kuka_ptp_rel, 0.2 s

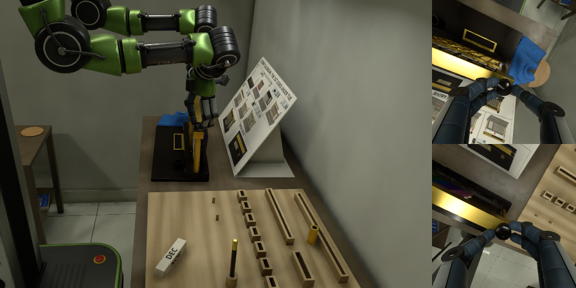R joints -9 12 83 38 -108 76, 500 -92 988, 0 0 -100, 52 -86 0, 23, tips 0 -23 145, 12 17 146, -12 17 146. L joints -8 11 84 -38 -109 -75, 513 229 987, -1 -1 -100, -27 96 0, 19, tips 0 20 144, 12 -17 146, -12 -16 145. Torso joints 837. Base. Camera 386 -996 1423, 16 86 -48, 99 -14 7

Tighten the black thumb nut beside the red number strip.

R: PTP_REL {A1 0.06, A2 -0.09, A3 0.06, A4 0.08, A5 0.27, A6 0.35}
R: GRIP(3.9)
R: SET_thumb({thumb_x 0.0, thumb_y 9.8, thumb_z -4.0})
R: SET_index({index_x 0.0, index_y -7.4, index_z -2.7})
R: SET_middle({middle_x 0.0, middle_y -7.1, middle_z -3.2})
L: PTP_REL {A1 -0.17, A2 -0.11, A3 0.10, A4 -0.30, A5 0.21, A6 -0.26}
L: GRIP(4.1)
L: SET_thumb({thumb_x 0.0, thumb_y -1.6, thumb_z -0.2})
L: SET_index({index_x 0.0, index_y 1.6, index_z -0.3})
L: SET_middle({middle_x 0.0, middle_y 0.9, middle_z 0.5})
